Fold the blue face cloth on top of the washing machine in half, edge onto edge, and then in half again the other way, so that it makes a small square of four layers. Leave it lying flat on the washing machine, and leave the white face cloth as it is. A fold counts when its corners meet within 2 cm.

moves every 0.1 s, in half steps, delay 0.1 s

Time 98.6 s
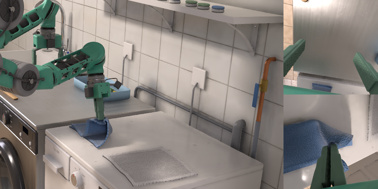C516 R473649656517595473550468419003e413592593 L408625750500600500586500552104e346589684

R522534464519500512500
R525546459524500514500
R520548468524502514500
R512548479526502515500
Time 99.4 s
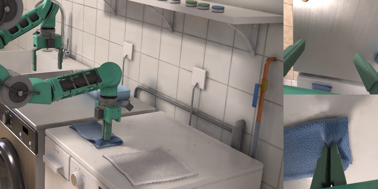C516 R479664647500600499551499414003e410598583 L408625750500600500586500552104e346590684

R505492489
R504480493
R501470498
R502460501
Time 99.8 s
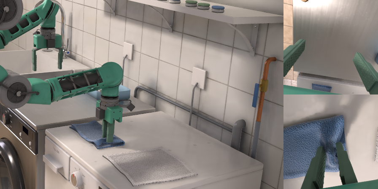C516 R480662645500600500552500414027e409597582 L408625750500600500586500552104e346590684

R500460500
R498474499
hold
hold
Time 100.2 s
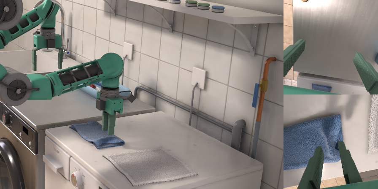C516 R480654645500600500552500414030e409596582 L408625750500600500586500552104e346590684

R502500501
R500502500502500501506
R500514496512500508500
R500526491522500513500
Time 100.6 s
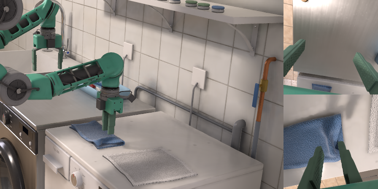C516 R480656645498600503552504414030e409596582 L408625750500600500586500552104e346590684

R500530496526500515500
R496528503524500514500
R498524504517500511500
R499518502
